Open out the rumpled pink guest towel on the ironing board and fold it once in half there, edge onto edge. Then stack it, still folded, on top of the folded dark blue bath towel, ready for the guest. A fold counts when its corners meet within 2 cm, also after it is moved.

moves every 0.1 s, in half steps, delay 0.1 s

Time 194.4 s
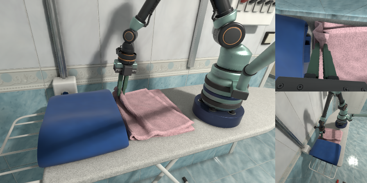C528 R486585398485599503594513533007

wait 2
R500498500
R499492499
R496482499
R496474499
R494472497
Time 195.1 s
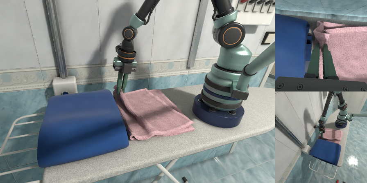C528 R486581397485599503593513533007

R496476499
R496480499
R497488500
hold
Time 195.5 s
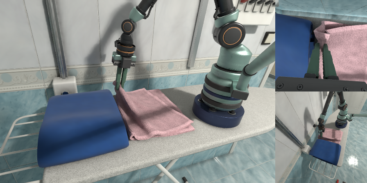C528 R485577397485599502593513533007

hold
hold
R499484499499500496500
R494468494499500490500
R489464492497500486500
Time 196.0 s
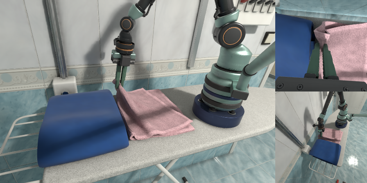C528 R484573397489599502594510533007

R483472489497500480500
R470482485496500476500
R460490480497500475500
R462498482499500479500
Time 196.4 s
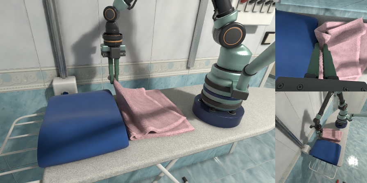C528 R478569393506600499594495533007

R469502486499502482500
R473506487500500486500
R479508490499500490500
R483510494499500493500
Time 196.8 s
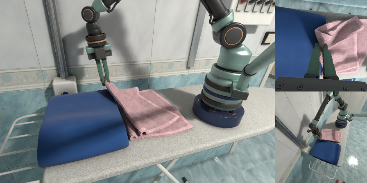C528 R472570390517598499593484533007

R487510496500500494500
R494506497
hold
hold
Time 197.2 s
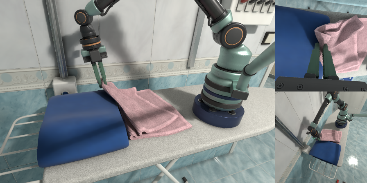C528 R471572389520598498593482533007

hold
R500502500500500500515
hold
R500500500
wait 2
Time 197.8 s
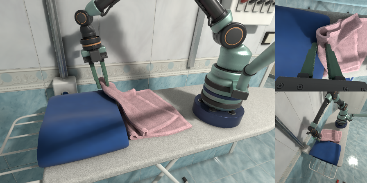C528 R471572389520598498593482533022

hold
R500470500
R500444500
R501448499501504501500
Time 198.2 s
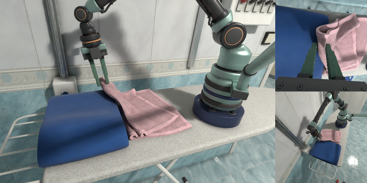C528 R471566389520598498593482533022

R504464496503510503505
R516478487506526506500
R527488479509544508511
R534492472511562511500
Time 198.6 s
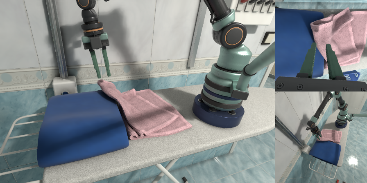C528 R474560387515599499598485514033

R540494466511574514505
R544496459510584516500
R547498459507588513503
R545498460504588510500
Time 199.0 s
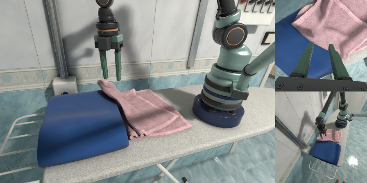C528 R483559378504600500589497455041

R541498462501584507500
R535500465501578504500
R531502469500572500500
R531504469501568499500
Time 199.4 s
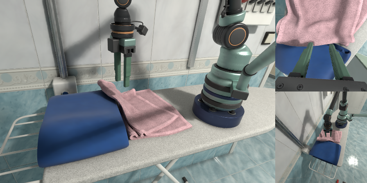C528 R492559371500600500549500413041

R528508469500566500500
R527512470500566500500
R527514470501566499500
R525516469501566499500
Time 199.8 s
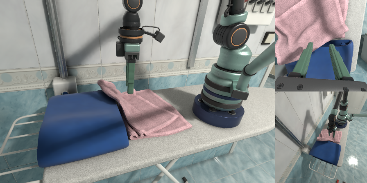C528 R498561364500600500502500400041

R523518469500568500500
R523520469500568500500
R521522470500566500500
R521526470500566500500
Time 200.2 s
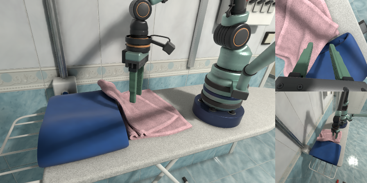C528 R503566357500600500454500411041

R518526470500564500500
R514524475500554500500
R511518480500542500500
R507510490500524500500
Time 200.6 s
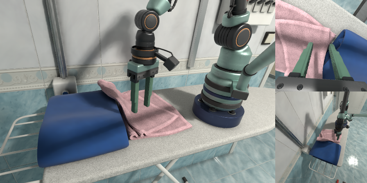C528 R506571351500600500423500437041

hold
hold
hold
R496510493496502510497
R491522483492506520495
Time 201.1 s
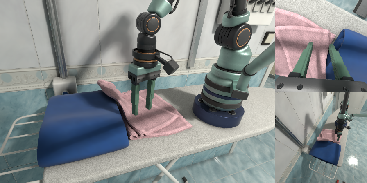C528 R506571351499600500420499440041

R491528483490506521500
R493530487492504517500
R497530492
R499530496
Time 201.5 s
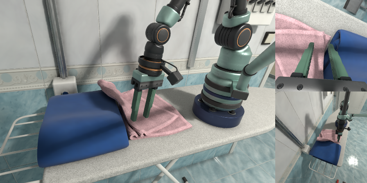C528 R505578348485599494419484443036

R500528500
R500526500
R500526500
R500526500
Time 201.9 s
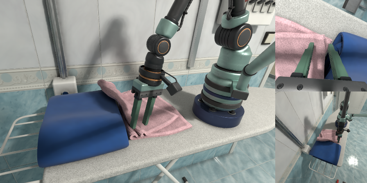C528 R505584348485599494419484443036

R500520500
R500514500
hold
hold
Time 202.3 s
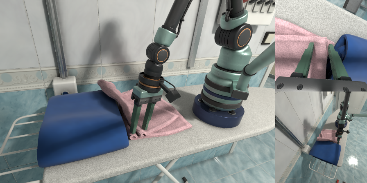C528 R505588348485599494419484443036

hold
R500500500499500501490
R500500500499500501490
R500500500500500500490
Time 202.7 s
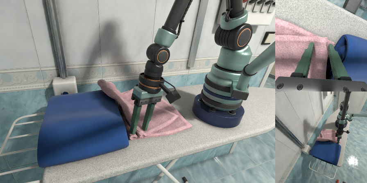C528 R505588348484599493419483443026

R500500500500500500490
R500500500500500500490
R500500500500500500491
R500500500500500500492
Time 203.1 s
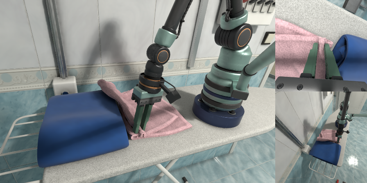C528 R505588348484599493419483443009

R500500500500500500495
hold
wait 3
R499484499501500499500
R499468499501502496500
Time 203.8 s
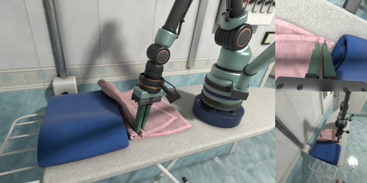C528 R505588348485599493419484443005

R497458497503504494500
R496452496501506493500
R492448494503506492500
R486450492503508489500
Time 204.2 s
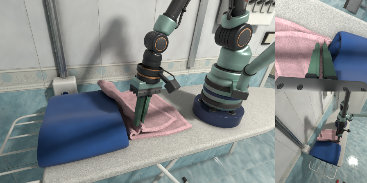C528 R504578347489599495417488446005

R482458490506510486500
R476466487507512484500
R466478483507514482500
R460490480508516480500
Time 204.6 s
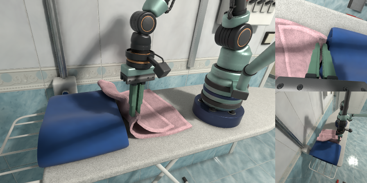C528 R499569344500600500412499452005

R462498482510516482500
R466502486507514484500
R472506489507512487500
R476510490507510490500
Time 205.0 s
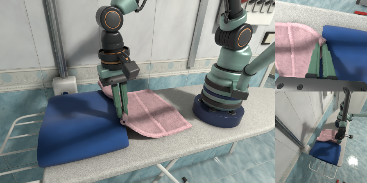C528 R491569341513599506408515463005

R482514493504508493500
R489514497
R494508500500502500500
hold
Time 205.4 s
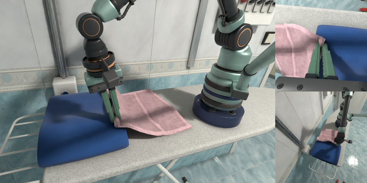C528 R488571339518598508408520467005

hold
hold
R501500499501500499515
hold
R500500500
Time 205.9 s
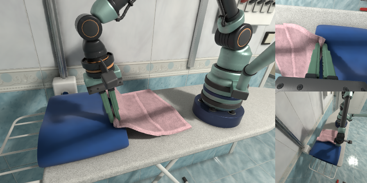C528 R488572339519598508408520468009

hold
hold
hold
R500496500
R500472500
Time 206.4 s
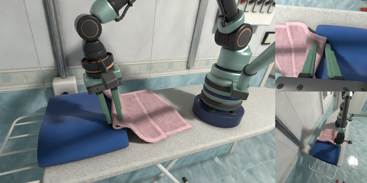C528 R488572339519598508408520468020

R500450500499500501497
R501454507497496503500
R504472518494486503494
R513486544490470507500
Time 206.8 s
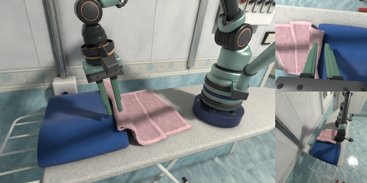C528 R488563341517598507408518465011

R520494568486454511495
R528496588486440514500
R536498597487434516495
R538498597493438513500
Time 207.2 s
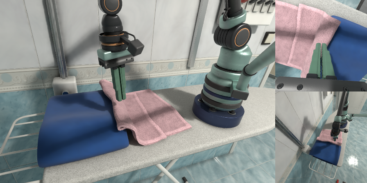C528 R493561357506600502426506433000

R540500596497444508500
R541506589499452504500
R541512583500458500500
R540520582499462499500
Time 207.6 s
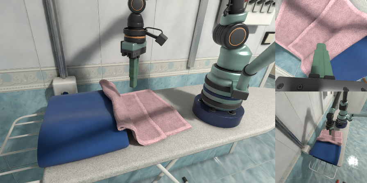C528 R501562377499600500457500410000

R541526586499464499500
R541534586500468500500
R543540585500472500500
R544548586500476500500
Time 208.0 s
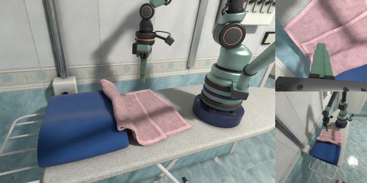C528 R510568396500600500482500402000

R543550585500478500500
R536544572500482500500
R527536558500488500500
R516522532500494500500
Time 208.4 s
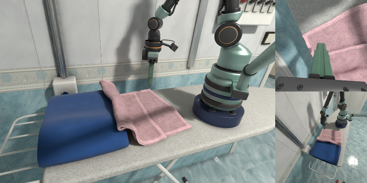C528 R518578413500600500497500400000

R504508510
hold
hold
R501522501499500496500
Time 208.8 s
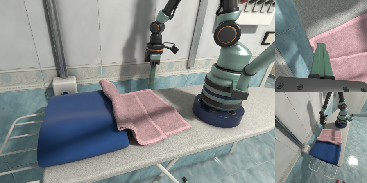C528 R520580416500600500498500400000

R506544503496500493500
R504548501
R501540501499500499500
R500528500
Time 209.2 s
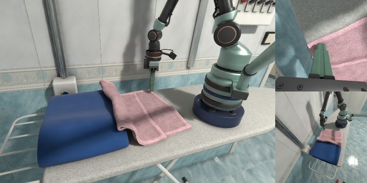C528 R520589416503600498498498400000

R500516500
hold
hold
hold
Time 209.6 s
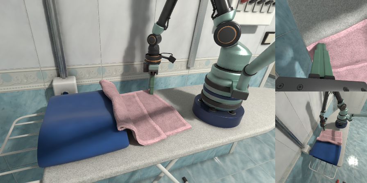C528 R520591416503600498498498400000

hold
R503502500
R510502501
R523500503
R533500504
R535502504499498499500
